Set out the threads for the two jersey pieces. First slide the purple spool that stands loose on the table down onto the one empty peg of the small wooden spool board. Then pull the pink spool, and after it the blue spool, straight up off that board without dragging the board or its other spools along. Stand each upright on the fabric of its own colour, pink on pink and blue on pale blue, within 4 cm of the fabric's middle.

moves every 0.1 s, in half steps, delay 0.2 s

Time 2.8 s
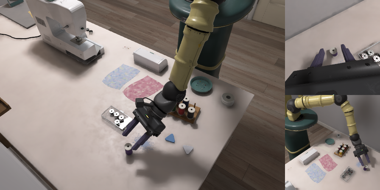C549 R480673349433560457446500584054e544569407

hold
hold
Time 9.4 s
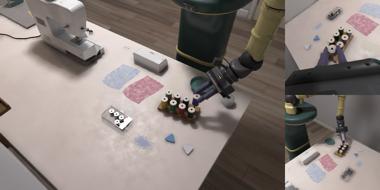C549 R545668393423561480475501597026e590553411

R500532500e496534498
R500542500e498542500
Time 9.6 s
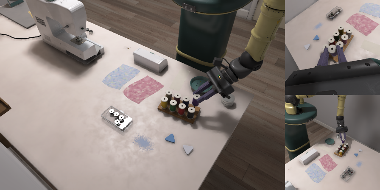C549 R545670394423561480475501597026e589555411

R500536500e498538502
R500522502
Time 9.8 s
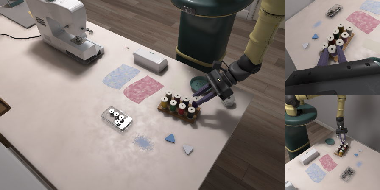C549 R545675393423561480475501597026e589559411

hold
hold
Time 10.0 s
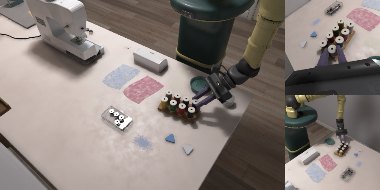C549 R545677394423561480475501597026e589562411

hold
hold
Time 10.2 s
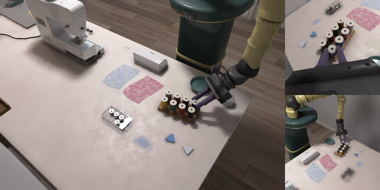C549 R545677394423561480475501597026e589562411

hold
R500500500500500500515
R500500500500500500513
hold
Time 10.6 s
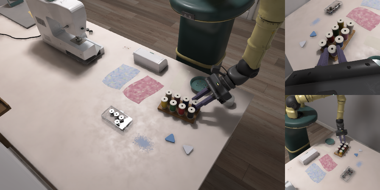C549 R545677394423561480475501597026e589562411

hold
hold
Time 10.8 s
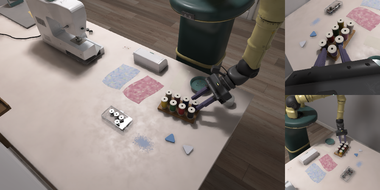C549 R545677394423561480475501597039e589562411

hold
R500488500
R498474500
R494460504500502498500
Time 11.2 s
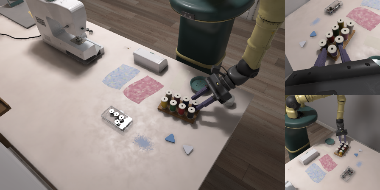C549 R545677394423561480475501597039e589561411

R485454509500504496496
R461466520500504494500
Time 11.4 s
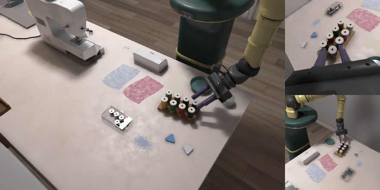C549 R545674394423561480475501597039e588557412

R436486530502506494500
R426498536502506496500
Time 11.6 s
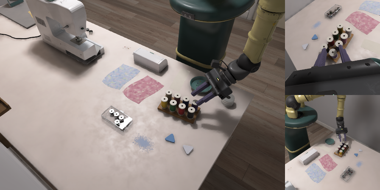C549 R543669395424562481477501597035e585552413

R434504534500504496500
R459512524
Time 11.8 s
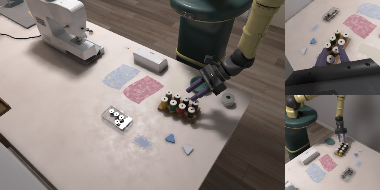C549 R535668398425564484479501598035e580551412

R481518513
R494512506
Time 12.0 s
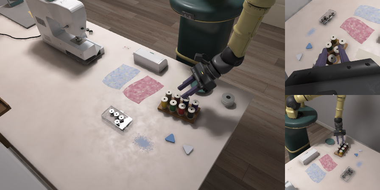C549 R529669402426565484480501598035e578552411

R498504500
R498500500
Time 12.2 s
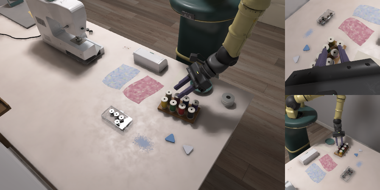C549 R528671403426565484480501598035e577553411

hold
R500502500
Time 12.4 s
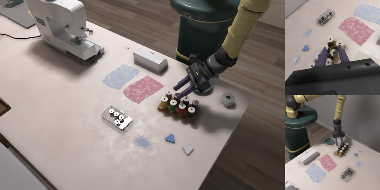C549 R527671403426565484480501598035e577553411

R502508502
R504516504
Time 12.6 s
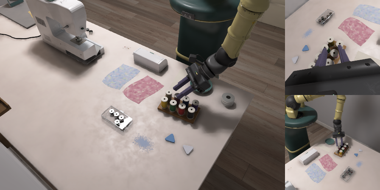C549 R527671403426565484480501598035e577554410

R504520504
R500518502
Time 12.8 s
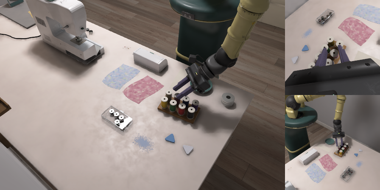C549 R527672403426565484480501598035e577555410

R498510502
hold
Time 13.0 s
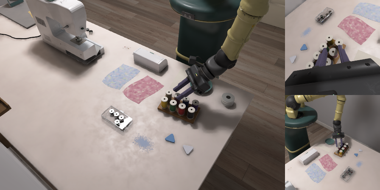C549 R528675403426565484480501598035e578557409

hold
R502500500500500500487
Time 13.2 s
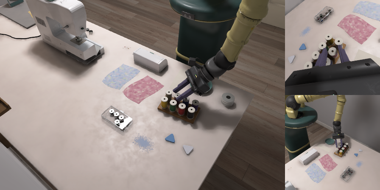C549 R527676403425565484480501598035e578558409

hold
hold
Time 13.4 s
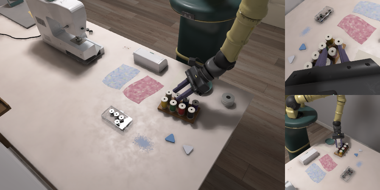C549 R527676403425565484480501598027e578558409

hold
hold
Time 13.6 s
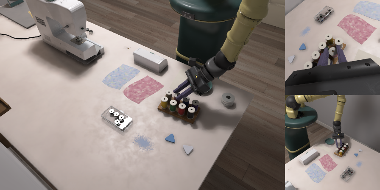C549 R528676403425565484480501598026e578558409

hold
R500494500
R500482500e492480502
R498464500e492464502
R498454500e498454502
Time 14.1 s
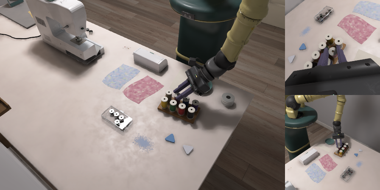C549 R528674403426565484480501598026e577556409

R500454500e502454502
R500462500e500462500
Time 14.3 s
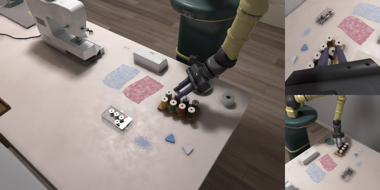C549 R527670403426565484480501598027e577551410

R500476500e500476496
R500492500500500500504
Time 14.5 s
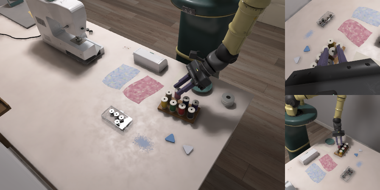C549 R527665403426565484480501598027e577547410

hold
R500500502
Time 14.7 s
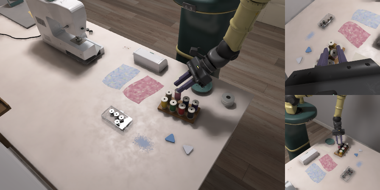C549 R527663403426565484480501598027e577546409

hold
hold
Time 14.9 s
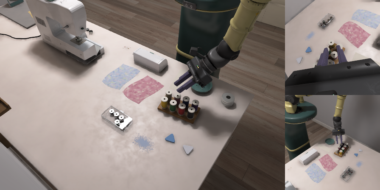C549 R527664403426565484480501598027e577546409

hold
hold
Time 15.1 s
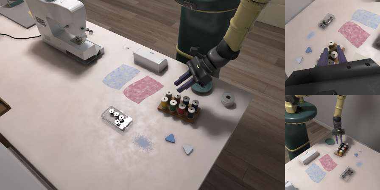C549 R527664403426565484480501598022e577546409

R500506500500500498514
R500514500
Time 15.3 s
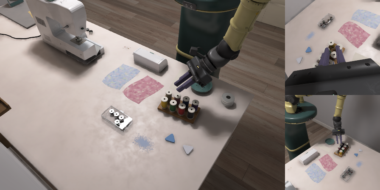C549 R527664403426565484480501598021e577546409

R500526498502500496500
R502532498502500492500
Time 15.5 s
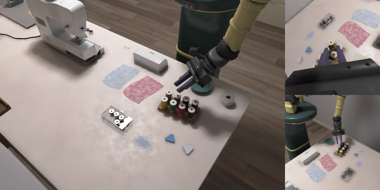C549 R527665403426566485480501598035e576547409

R502528498
R500520498500500496500
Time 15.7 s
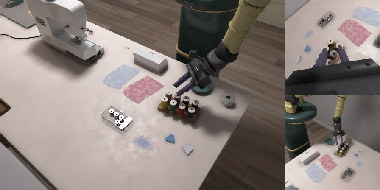C549 R528669403428568485480500598035e575549408

hold
R500502500
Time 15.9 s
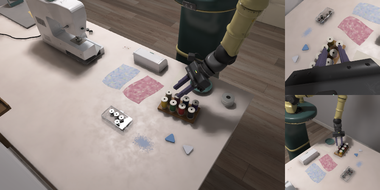C549 R528671403429569485480500598035e575551407

hold
hold
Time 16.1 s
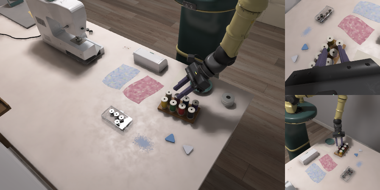C549 R528671403429569485480501598035e574551407

R500508500
R502516498
R502520498
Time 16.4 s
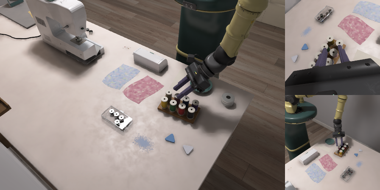C549 R528672403429569485480501598035e574552407

R500518498
hold
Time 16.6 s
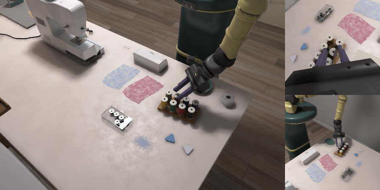C549 R528674402429569485480501598035e575554407

R500504500
R500500500
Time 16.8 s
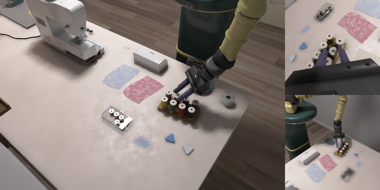C549 R528676402429569485480500598035e575556406

R500500500500500500486
hold
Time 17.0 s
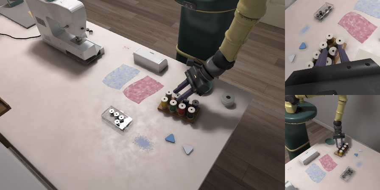C549 R528676402429569485480501598035e575556406

hold
hold
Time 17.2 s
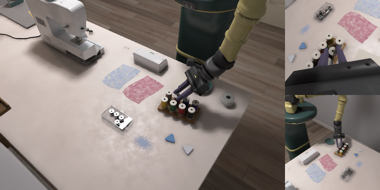C549 R528676402429569486480500598026e575556406

R500500500500500500494
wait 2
R500494500e500494500
R500482500e500482500
R500464500e500466500
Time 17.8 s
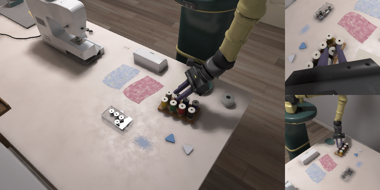C549 R528676402429569486480500598026e575555406

R500454500e500454500
R500452500e500454500
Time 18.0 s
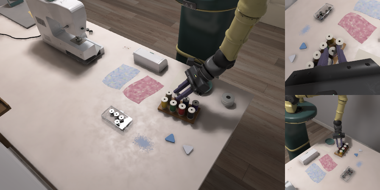C549 R528673402429569486480500598026e575552407

R500462502e500462498
R500478502
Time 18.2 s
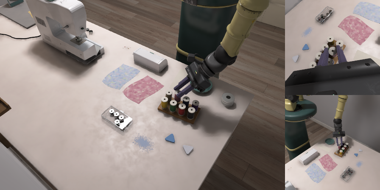C549 R528668402429569485480500598026e575546407

hold
hold
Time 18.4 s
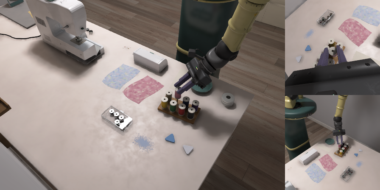C549 R528664403429569485480500598026e575544406

hold
hold
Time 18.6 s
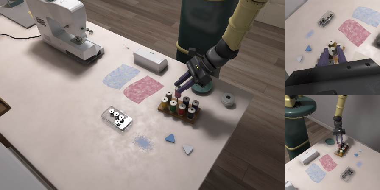C549 R528664403429569486480500598026e575544406

hold
R498488500
R494476504
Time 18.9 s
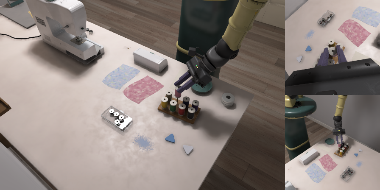C549 R528664403429569485480500598026e575544406

R477474517500498500500
R458480530500494500500
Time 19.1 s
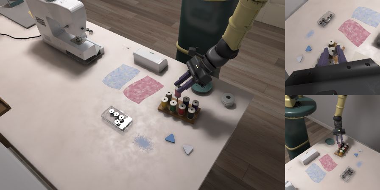C549 R527662402429569485480500598026e574541407

R437490542500492500500
R423500553500492500500
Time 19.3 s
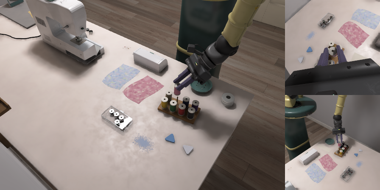C549 R524660405429569484479500598026e572539407

R414502559500492500500
R414502557500490500500
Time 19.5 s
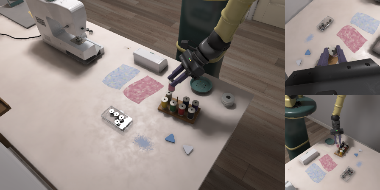C549 R517659409430569482476500597026e565541406

R416512557500490500500
R420528557500492500500
